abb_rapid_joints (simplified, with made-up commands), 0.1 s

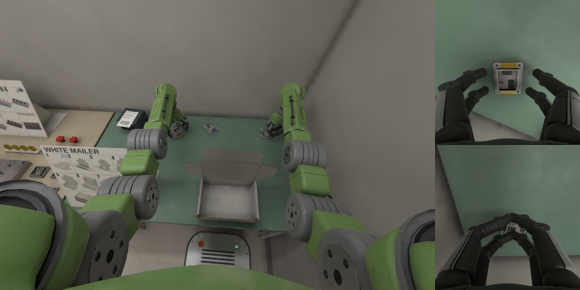R joints 6 35 36 22 38 -114 -59, 657 -260 926, 1 0 -100, -1 100 0, 0, tips 19 1 143, 18 9 148, -18 10 149, -18 3 142. L joints 7 42 26 19 33 -106 -31, 664 272 893, 0 0 -100, -55 84 0, 78, tips 19 51 147, 18 -43 145, -18 -43 144, -18 42 144. Torso joints 765. Base. Head 4 56. Camera 107 5 1599, 55 4 -83, 7 -100 0
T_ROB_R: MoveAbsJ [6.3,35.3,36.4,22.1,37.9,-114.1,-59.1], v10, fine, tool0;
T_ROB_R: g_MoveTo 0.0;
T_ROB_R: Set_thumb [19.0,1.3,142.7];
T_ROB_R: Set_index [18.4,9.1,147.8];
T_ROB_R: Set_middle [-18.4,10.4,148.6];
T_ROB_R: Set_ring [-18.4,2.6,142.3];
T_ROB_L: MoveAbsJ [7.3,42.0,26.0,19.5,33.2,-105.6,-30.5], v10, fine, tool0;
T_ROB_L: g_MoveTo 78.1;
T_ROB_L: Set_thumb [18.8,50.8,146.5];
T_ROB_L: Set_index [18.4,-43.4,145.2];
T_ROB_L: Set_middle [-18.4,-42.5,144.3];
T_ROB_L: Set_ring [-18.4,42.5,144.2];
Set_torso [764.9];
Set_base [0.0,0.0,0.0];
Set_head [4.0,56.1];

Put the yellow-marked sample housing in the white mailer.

T_ROB_R: Set_thumb [18.9,18.7,131.7];
T_ROB_R: Set_index [18.4,-31.1,120.0];
T_ROB_R: Set_middle [-18.4,-31.3,119.9];
T_ROB_R: Set_ring [-18.4,29.1,123.7];
T_ROB_L: MoveAbsJ [7.4,43.1,23.4,19.0,32.2,-103.2,-30.3], v150, fine, tool0;
T_ROB_L: g_MoveTo 60.3;
T_ROB_L: Set_thumb [18.8,42.8,144.5];
T_ROB_L: Set_index [18.4,-31.4,130.2];
T_ROB_L: Set_middle [-18.4,-31.5,130.3];
T_ROB_L: Set_ring [-18.4,31.4,130.2];
Set_base [0.1,0.0,0.0];
Set_head [3.9,56.1];
